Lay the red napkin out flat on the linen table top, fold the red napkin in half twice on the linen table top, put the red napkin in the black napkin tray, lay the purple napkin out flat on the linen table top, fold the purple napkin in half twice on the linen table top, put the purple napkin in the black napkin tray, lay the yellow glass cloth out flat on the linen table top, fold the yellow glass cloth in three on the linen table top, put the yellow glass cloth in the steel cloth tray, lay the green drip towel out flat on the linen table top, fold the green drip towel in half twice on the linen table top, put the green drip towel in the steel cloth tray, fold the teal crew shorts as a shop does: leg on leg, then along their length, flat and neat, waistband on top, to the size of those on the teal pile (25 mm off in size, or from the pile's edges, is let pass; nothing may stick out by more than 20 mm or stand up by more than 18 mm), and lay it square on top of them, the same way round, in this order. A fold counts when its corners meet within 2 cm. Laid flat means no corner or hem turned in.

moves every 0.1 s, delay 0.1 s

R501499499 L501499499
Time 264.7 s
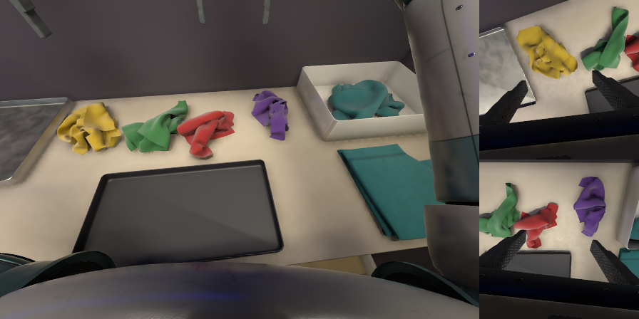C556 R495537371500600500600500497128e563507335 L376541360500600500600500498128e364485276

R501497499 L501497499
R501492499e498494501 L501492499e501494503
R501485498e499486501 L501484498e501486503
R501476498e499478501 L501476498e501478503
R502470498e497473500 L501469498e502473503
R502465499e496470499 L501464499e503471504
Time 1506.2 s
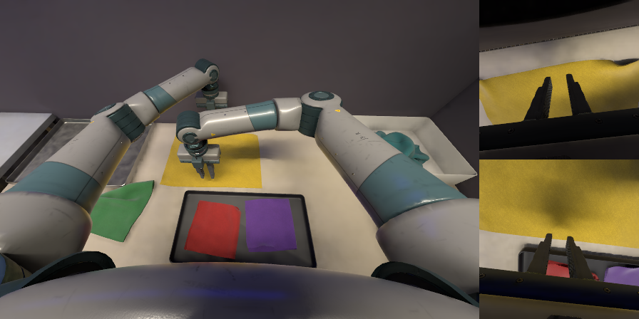C556 R470652335502600501600498496029e552577340 L473652403502600499600498496032e417586338

R560501496499500501500 L557499490501500501500e545497507
R559501496499500501507 L557500490501500501504
R558501495 L557499491
R557500495500500501500 L557499491501500501500
R558500495500500501500 L557499491500500502500
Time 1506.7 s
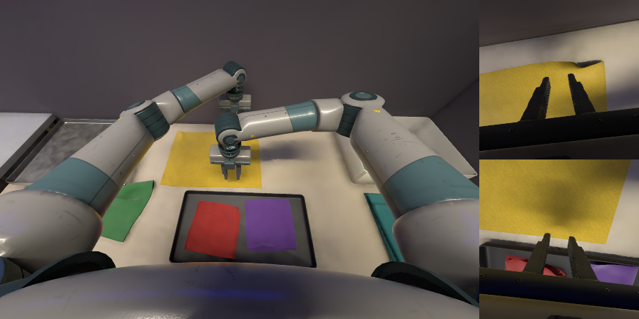C556 R494652333500600500600500496036e578577339 L496652400500600500600500497036e435585341

R557500496500500501503 L555499491
R549500497 L548499492
R538500497 L537500493501500501505
R522500498 L522500495
R510499498
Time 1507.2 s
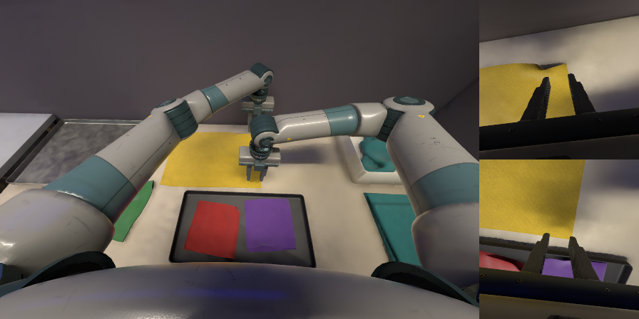C556 R516653332498600500600502496039e601576331 L518652397498600499600502497041e457583340

R503499499 L501499498501500499497
R500499499500500500500
hold
L499498499500500500500
hold
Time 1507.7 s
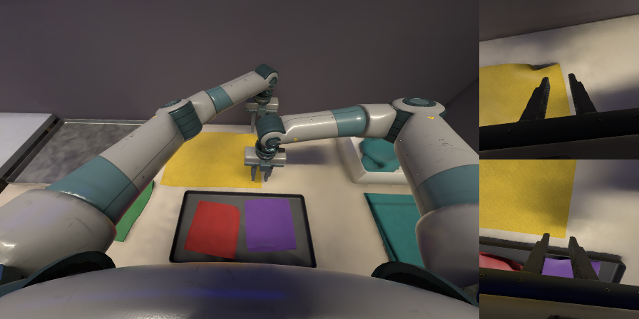C556 R518653332498600500600502496039e603575331 L520652397498600500600502497038e457584340

hold
L499499498
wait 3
L499499499
hold
R498499499
R497499499
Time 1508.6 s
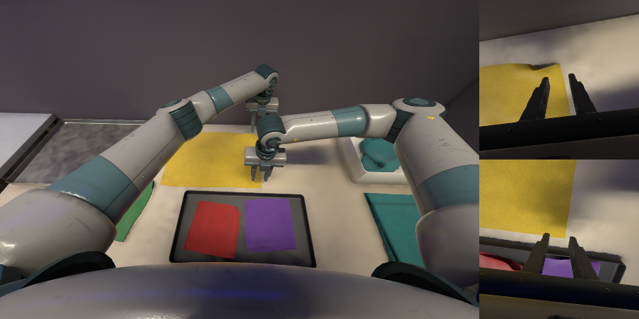C556 R518653332498600500600502496039e603575331 L520652397498600500600502497038e457584340

hold
hold
hold
hold
L498506497
L497514496500500500504
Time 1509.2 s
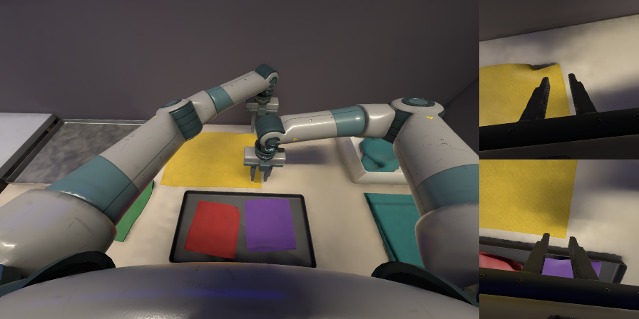C556 R517653332498600500600502496039e602575331 L520652397498600500600502497038e457584340

L496526493
L496533493
L497532494500500500497e502514495
L498525495
L499515498
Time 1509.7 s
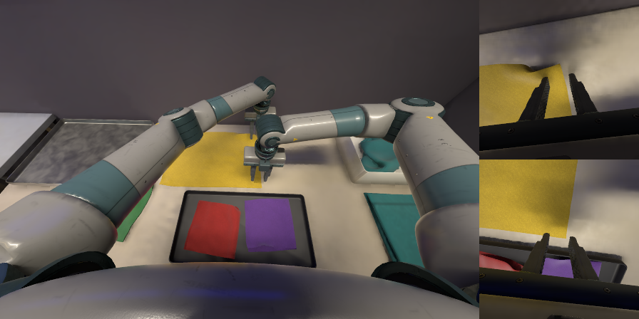C556 R517652332498600500600502496039e603575331 L519663395498600500600502497039e457589338

L499509498
hold
hold
hold
L498502499500500499495
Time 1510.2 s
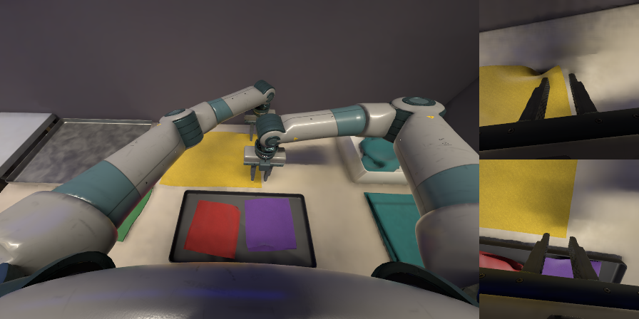C556 R517652333498600500600502496039e603575331 L519666395498600500600502497039e457590338

L497502499500500499490
L496502499
L496502499500500499492
L495502499
L495502499500500500493
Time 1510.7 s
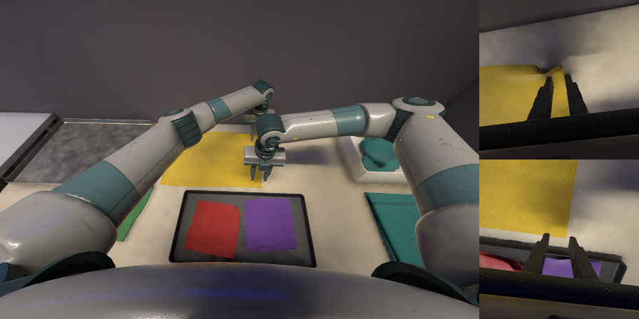C556 R517652333498600500600502496039e602575331 L518666395498600500600502497023e456590338

L494502498
L494502498500500500493
L494502498
L494502499500500500494
L494502499
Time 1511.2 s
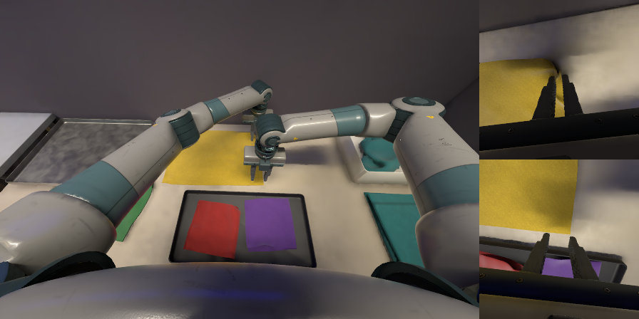C556 R517652333498600500600502496039e603575331 L517666395498600500600502497007e454590338

L495502499500500500495
L494502499
L494502499
hold
L496502498
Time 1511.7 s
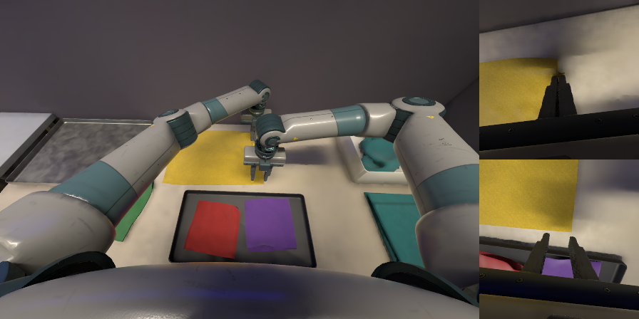C556 R517652333498600500600502496039e602575331 L515666395498600500600502497003e453590338

hold
hold
hold
L497499498500500501500
L496495498500500502500
L495488499500500504500
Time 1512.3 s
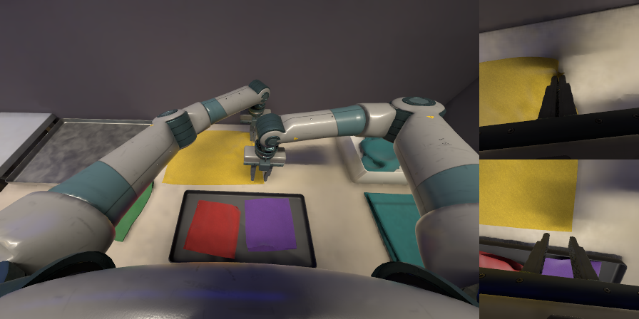C556 R517652332498600500600502496039e603575331 L514665395498600500600502496003e452591338

L495481499500500505500
L494475498500500507500
L493473497500500508500
L494476497500500507500
L495481497500500505500
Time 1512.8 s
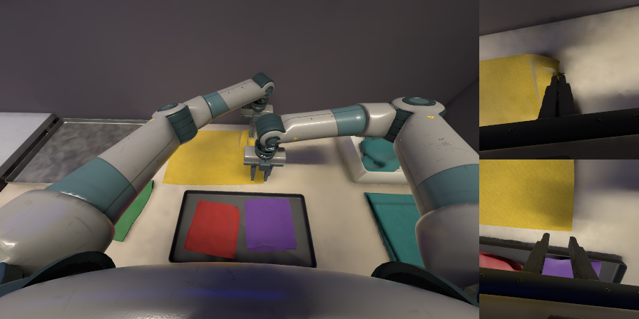C556 R517652332498600500600502496039e603575331 L512657395489599500599511497003e454585340

L496488498500500503500
hold
L498497498500500501500
hold
L499499499
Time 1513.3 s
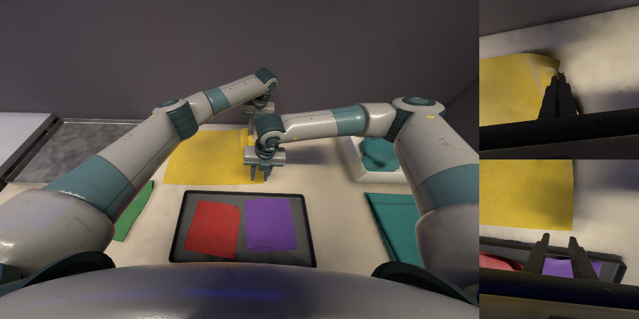C556 R517652332498600500600502496039e603575331 L511654394486599500599514497003e454584340

hold
L500501499500500499500
L502504499500500497500
L504508498500500494500
L507513497500500491500
L508515496500500489500
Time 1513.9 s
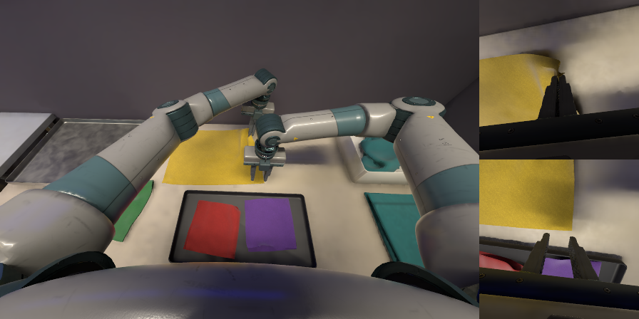C556 R517652332498600500600502496039e602575331 L512655394488599500599512497003e454585340

L509515494500500488500
L508513492500500487500e483515495
L506512490499500487500
L505509490499500488500
L503507491500500491500
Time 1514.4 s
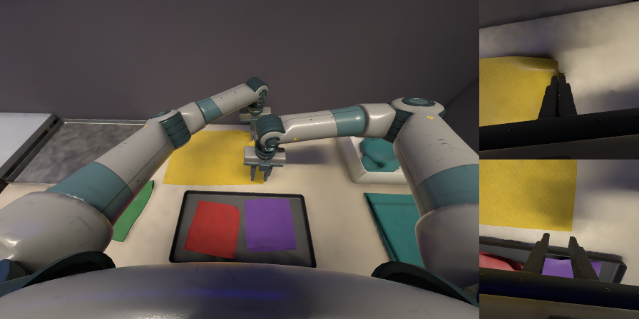C556 R517653332498600500600502496039e603576331 L516662392505600500600495496003e447592338

L502504493500500494500
hold
hold
L500499498500500499500
hold
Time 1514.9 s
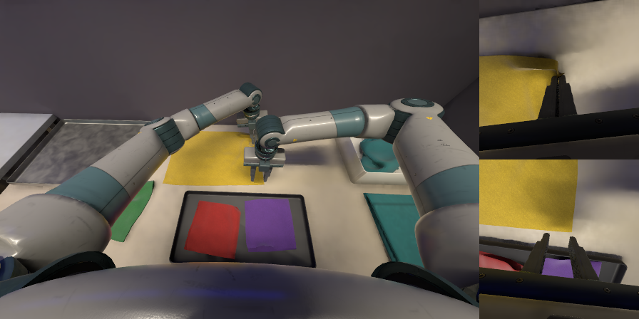C556 R517653332498600500600502496039e603576331 L517665390513599500599487497003e442596336

hold
L500498499500500500516
L502496499500500502532
L504491499500500504500
L505486499500500507500
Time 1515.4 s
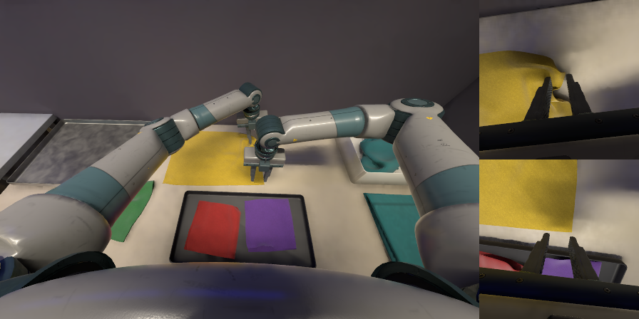C556 R517653332498600500600502496039e603576331 L517665390513599500599487497035e442596336

L505480499500500508503
L503477500501500509500
L502478500501500508500
L501482501501500506500
L500488500
